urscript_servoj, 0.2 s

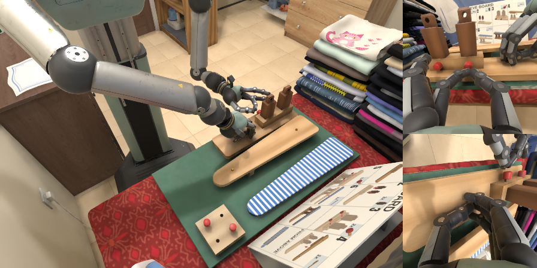R joints 63 -18 -116 54 -29 4 64, 393 317 45, -9 58 -81, -13 80 59, 0, tips 0 -1 142, 23 -2 142, 0 11 148, -23 2 145. L joints -36 27 -29 79 65 28 128, 303 404 49, 97 25 0, 24 -95 -19, 0, tips 0 7 144, 23 -77 145, 0 -4 146, -23 -89 140. Torso joints 826. Camera 868 -22 730, -61 22 -76, 41 91 -6
servoj([1.1034, -0.3174, -2.0183, 0.9510, -0.5146, 0.0702, 1.1253]) # right
rq_move(255) # right
set_thumb([0.000, -0.001, 0.142]) # right
set_index([0.023, -0.002, 0.142]) # right
set_middle([0.000, 0.011, 0.148]) # right
set_ring([-0.023, 0.002, 0.145]) # right
servoj([-0.6341, 0.4720, -0.5023, 1.3857, 1.1346, 0.4957, 2.2379]) # left
rq_move(255) # left
set_thumb([0.000, 0.007, 0.144]) # left
set_index([0.023, -0.077, 0.145]) # left
set_middle([0.000, -0.004, 0.146]) # left
set_ring([-0.023, -0.089, 0.140]) # left
set_torso([0.826])

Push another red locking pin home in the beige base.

servoj([1.0844, -0.3329, -2.0326, 0.9183, -0.5104, 0.0718, 1.1180]) # right
set_thumb([0.000, -0.002, 0.142]) # right
set_index([0.023, 0.003, 0.145]) # right
set_middle([0.000, 0.002, 0.145]) # right
set_ring([-0.023, 0.003, 0.145]) # right
servoj([-0.6321, 0.4705, -0.5058, 1.3908, 1.1318, 0.4930, 2.2305]) # left
set_thumb([0.000, -0.013, 0.133]) # left
set_index([0.023, -0.078, 0.145]) # left
set_middle([0.000, 0.026, 0.126]) # left
